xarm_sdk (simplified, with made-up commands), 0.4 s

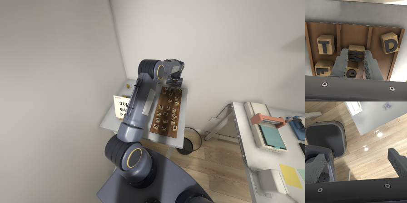R 296 -420 1234, 0 0 -100, 0 -100 0, 110. L 630 282 834, -1 0 -100, 35 -94 0, 27. Base. Head 36 52. Camera 34 44 1483, 50 36 -79, 59 -81 0
right.set_servo_cartesian([296.3, -419.7, 1234.4, -179.9, 0.1, 0.0])
right.set_gripper_position(850)
left.set_servo_cartesian([630.1, 282.2, 834.4, -179.7, 0.3, 20.6])
left.set_gripper_position(210)
base.move(0.0, 0.0, 0.0)
head.move(36.1, 51.9)

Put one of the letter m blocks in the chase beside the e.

left.set_servo_cartesian([624.9, 285.4, 864.3, -180.2, 0.2, 22.6])
left.set_gripper_position(172)
base.move(0.1, 0.0, 0.0)
head.move(36.0, 51.9)
